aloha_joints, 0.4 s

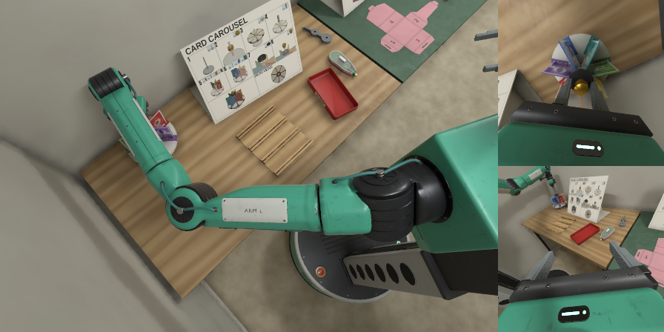R joints -14 39 35 126 -69 85 -48, 400 -342 1037, 35 87 -35, 92 -39 -5, 110. L joints 44 64 -26 61 -117 98 151, 562 722 929, 0 0 -100, 24 97 0, 37. Torso joints 655. Base. Camera 44 525 1767, 31 -10 -95, -32 -95 0
[0.762, 1.113, -0.445, 1.065, -2.035, 1.712, 2.627, 0.33, -0.246, 0.676, 0.607, 2.190, -1.201, 1.477, -0.833, 1.00, 0.655, 0.000, 0.000, 0.000]

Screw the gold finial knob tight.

[0.757, 1.108, -0.429, 1.064, -2.047, 1.720, 2.826, 0.33, -0.247, 0.676, 0.607, 2.190, -1.202, 1.477, -0.834, 1.00, 0.655, 0.000, 0.000, 0.000]
